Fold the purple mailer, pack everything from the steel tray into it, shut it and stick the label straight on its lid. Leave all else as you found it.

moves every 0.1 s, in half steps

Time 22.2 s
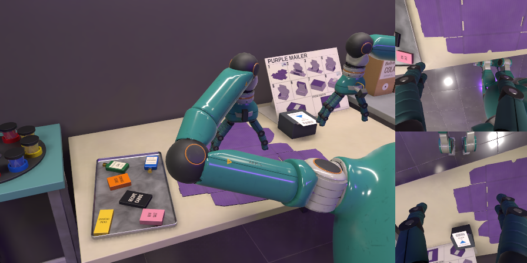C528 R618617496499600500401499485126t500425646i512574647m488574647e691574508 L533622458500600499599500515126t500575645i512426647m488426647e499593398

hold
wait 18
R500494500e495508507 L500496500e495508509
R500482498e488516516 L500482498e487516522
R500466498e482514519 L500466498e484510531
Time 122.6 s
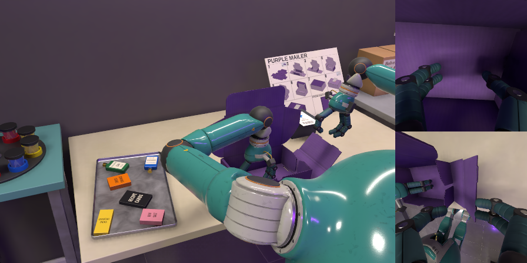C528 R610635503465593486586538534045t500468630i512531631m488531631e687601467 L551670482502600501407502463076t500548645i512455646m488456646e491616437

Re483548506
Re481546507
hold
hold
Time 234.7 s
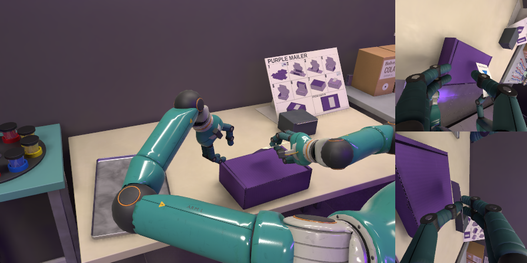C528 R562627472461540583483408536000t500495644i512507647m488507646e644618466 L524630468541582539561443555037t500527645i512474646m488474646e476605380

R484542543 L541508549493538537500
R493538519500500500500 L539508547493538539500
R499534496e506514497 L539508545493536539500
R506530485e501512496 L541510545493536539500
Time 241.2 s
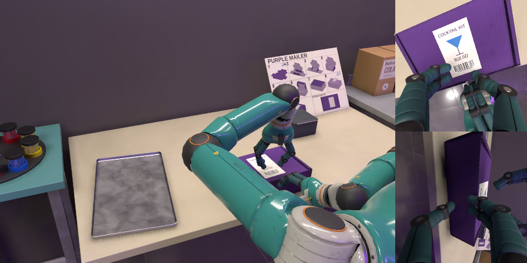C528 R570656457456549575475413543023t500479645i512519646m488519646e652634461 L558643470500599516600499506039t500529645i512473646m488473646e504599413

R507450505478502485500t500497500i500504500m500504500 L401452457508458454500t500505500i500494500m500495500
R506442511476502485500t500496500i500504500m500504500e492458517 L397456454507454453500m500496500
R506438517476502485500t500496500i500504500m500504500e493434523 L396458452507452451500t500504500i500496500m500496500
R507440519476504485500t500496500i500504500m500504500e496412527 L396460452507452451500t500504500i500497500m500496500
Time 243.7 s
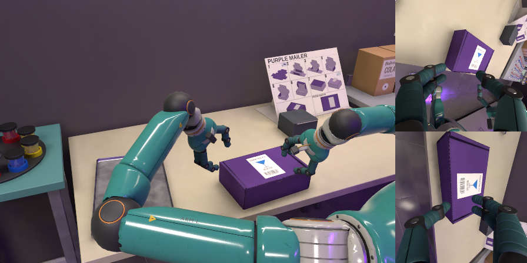C528 R573633461471579554462439569039t500471646i512528647m488528646e651606469 L518625453543580542557440557056t500537645i512465646m488464647e470601362

done
